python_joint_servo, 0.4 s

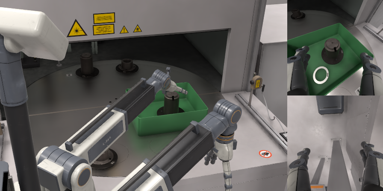R joints -26 110 162 0 -110 -64, 545 67 254, 0 0 -100, 0 100 0, 126, tips 0 -75 146, 12 74 147, -12 74 147. L joints 43 95 186 -15 -46 110, 597 741 205, 42 65 -63, 84 -55 0, 126, tips 0 75 146, 12 -74 146, -12 -74 147. Torso joints 692. Camera 55 -813 1113, 22 84 -50, 97 -25 1
right.servo_j([-0.447, 1.918, 0.162, -0.003, -1.918, -1.124])
right.gripper.move(0.126)
right.move_thumb(0.000, -0.075, 0.146)
right.move_index(0.012, 0.074, 0.147)
right.move_middle(-0.012, 0.074, 0.147)
left.servo_j([0.747, 1.667, 0.186, -0.269, -0.806, 1.915])
left.gripper.move(0.126)
left.move_thumb(0.000, 0.075, 0.146)
left.move_index(0.012, -0.074, 0.146)
left.move_middle(-0.012, -0.074, 0.147)
torso.move(0.692)

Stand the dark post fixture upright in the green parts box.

left.servo_j([0.718, 1.745, 0.146, -0.198, -0.968, 1.844])
left.move_thumb(0.000, 0.074, 0.146)
left.move_index(0.012, -0.073, 0.147)
